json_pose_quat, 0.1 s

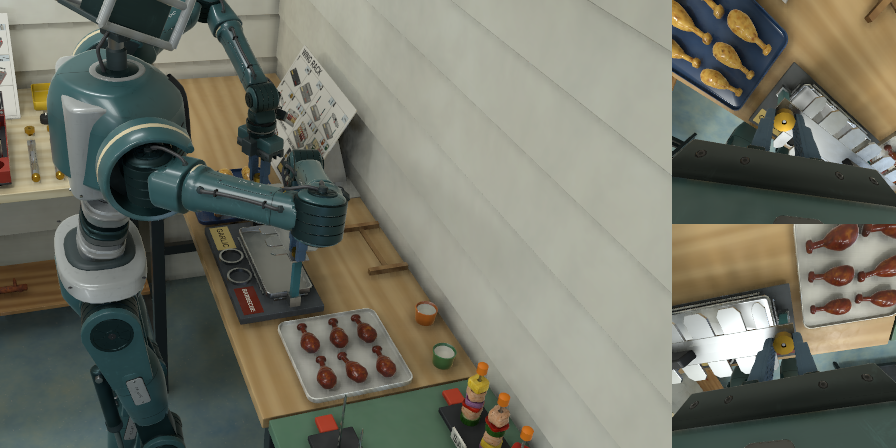R 359 -151 164, -1 0 -100, 5 -100 0, 26. L 361 153 163, 0 0 -100, 44 -90 0, 26. Base. Camera -150 -1492 1209, 33 76 -56, 93 -34 9
{"right": {"position": [0.359, -0.151, 0.164], "rotation": [0.000, 1.000, 0.024, -0.004], "gripper": 0.026}, "left": {"position": [0.361, 0.153, 0.163], "rotation": [0.001, 0.974, 0.226, 0.001], "gripper": 0.026}, "base": [0.000, 0.000, 0.000]}

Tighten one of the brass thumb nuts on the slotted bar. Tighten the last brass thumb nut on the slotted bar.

{"right": {"position": [0.361, -0.151, 0.164], "rotation": [0.003, 0.972, -0.235, 0.000], "gripper": 0.021}, "left": {"position": [0.361, 0.154, 0.163], "rotation": [-0.003, 0.999, -0.039, 0.002], "gripper": 0.021}}
